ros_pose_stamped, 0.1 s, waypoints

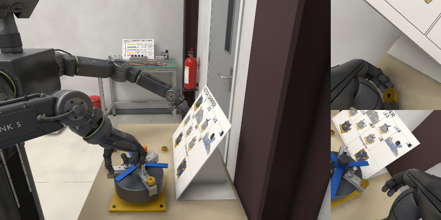R 442 -301 211, 0 0 -100, 91 42 0, 51, tips 13 7 104, 20 71 105, 5 71 105, -8 34 55, -18 33 50. L 682 283 14, 0 0 -100, -96 27 0, 23, tips 12 -19 105, 20 -54 106, 5 -55 106, -8 -34 56, -18 -33 50. Base. Camera 535 -759 542, 1 93 -38, 100 -2 -1
right_pose: {position: {x: 0.4423, y: -0.3012, z: 0.2108}, orientation: {x: -0.539, y: -0.842, z: 0.000, w: 0.001}}
right_gripper: {position: 0.0508}
right_thumb: {thumb_x: 0.0125, thumb_y: 0.0073, thumb_z: 0.1038}
right_index: {index_x: 0.0202, index_y: 0.0705, index_z: 0.1052}
right_middle: {middle_x: 0.0055, middle_y: 0.0707, middle_z: 0.1049}
right_ring: {ring_x: -0.0083, ring_y: 0.0343, ring_z: 0.0553}
right_little: {little_x: -0.0182, little_y: 0.0327, little_z: 0.0503}
left_pose: {position: {x: 0.6815, y: 0.2827, z: 0.0143}, orientation: {x: -0.605, y: 0.796, z: 0.002, w: 0.000}}
left_gripper: {position: 0.0226}
left_thumb: {thumb_x: 0.0123, thumb_y: -0.0191, thumb_z: 0.1048}
left_index: {index_x: 0.0199, index_y: -0.0537, index_z: 0.1056}
left_middle: {middle_x: 0.0051, middle_y: -0.0549, middle_z: 0.1056}
left_ring: {ring_x: -0.0081, ring_y: -0.0338, ring_z: 0.0556}
left_little: {little_x: -0.0176, little_y: -0.0332, little_z: 0.0500}
base: {forward: 0.0000, left: 0.0000, turn_left: 0.000}

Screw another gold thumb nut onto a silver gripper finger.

right_pose: {position: {x: 0.4423, y: -0.3011, z: 0.2108}, orientation: {x: -0.541, y: -0.841, z: -0.001, w: -0.003}}
right_gripper: {position: 0.0511}
right_thumb: {thumb_x: 0.0119, thumb_y: 0.0074, thumb_z: 0.1037}
right_index: {index_x: 0.0202, index_y: 0.0703, index_z: 0.1050}
right_middle: {middle_x: 0.0055, middle_y: 0.0715, middle_z: 0.1044}
right_little: {little_x: -0.0177, little_y: 0.0328, little_z: 0.0498}
left_pose: {position: {x: 0.6817, y: 0.2820, z: 0.0146}, orientation: {x: -0.604, y: 0.797, z: -0.003, w: 0.000}}
left_gripper: {position: 0.0052}
left_thumb: {thumb_x: 0.0134, thumb_y: -0.0331, thumb_z: 0.1018}
left_index: {index_x: 0.0197, index_y: -0.0516, index_z: 0.1052}
left_middle: {middle_x: 0.0051, middle_y: -0.0481, middle_z: 0.1036}
left_ring: {ring_x: -0.0081, ring_y: -0.0338, ring_z: 0.0536}
left_little: {little_x: -0.0176, little_y: -0.0332, little_z: 0.0480}
base: {forward: -0.0001, left: 0.0003, turn_left: 0.000}
